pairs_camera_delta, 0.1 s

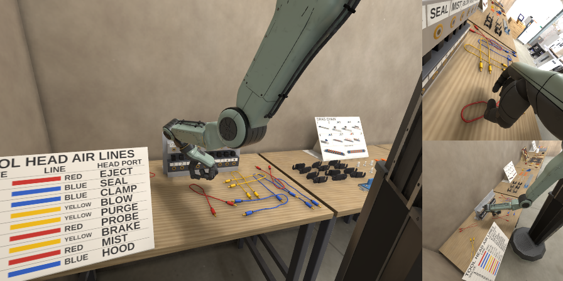R -36 175 836, -6 95 32, 100 5 4, 9, tips 22 36 129, 23 77 131, 8 52 89, -13 49 80. Base. Camera 491, 6 -94 -32

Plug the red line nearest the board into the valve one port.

position x=+1 y=+2 z=-3 rotation rx=-1.0 ry=-7.6 rz=-0.9 grip=+1 thumb thumb_x=+0 thumb_y=+0 thumb_z=+0 index index_x=+0 index_y=-1 index_z=+0 middle middle_x=+0 middle_y=+0 middle_z=+0 ring ring_x=+0 ring_y=+0 ring_z=+0
